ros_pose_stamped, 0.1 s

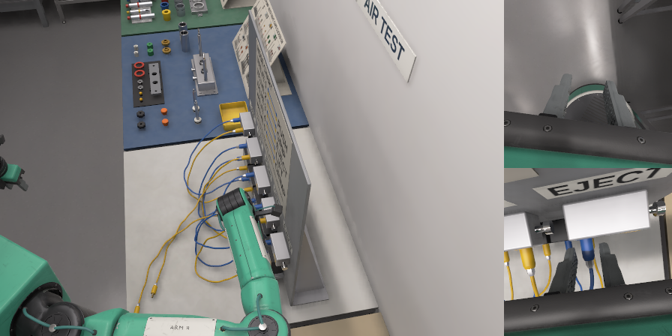R 565 -444 194, 24 -29 -93, -77 -64 0, 28. L 395 347 163, 25 9 -96, 34 -94 1, 40. Base. Camera -95 -760 1355, 58 31 -76, 47 -88 0
right_pose: {position: {x: 0.5652, y: -0.4442, z: 0.1936}, orientation: {x: 0.888, y: -0.419, z: 0.173, w: 0.080}}
right_gripper: {position: 0.0277}
left_pose: {position: {x: 0.3946, y: 0.3466, z: 0.1626}, orientation: {x: -0.976, y: -0.172, z: -0.132, w: 0.021}}
left_gripper: {position: 0.0397}
base: {forward: 0.0000, left: 0.0000, turn_left: 0.000}

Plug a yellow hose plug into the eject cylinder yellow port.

right_pose: {position: {x: 0.5637, y: -0.4426, z: 0.1969}, orientation: {x: 0.888, y: -0.419, z: 0.173, w: 0.080}}
left_pose: {position: {x: 0.3943, y: 0.3467, z: 0.1627}, orientation: {x: -0.976, y: -0.172, z: -0.132, w: 0.020}}
